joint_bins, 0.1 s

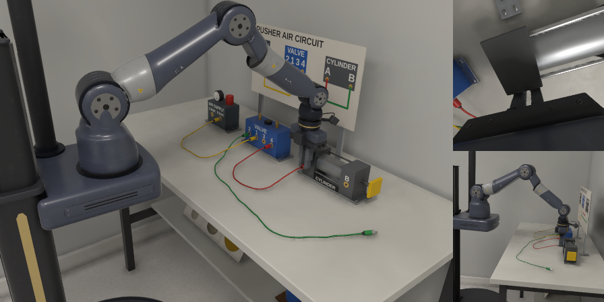R joints 9 69 56 0 56 -14, 636 -95 838, -2 0 -100, 7 -100 0, 11. Torso joints 565. Base. Camera -206 -975 1460, 48 76 -44, 85 -53 1

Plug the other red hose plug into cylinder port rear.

128 127 129 128 127 128 0 128 128 128 128
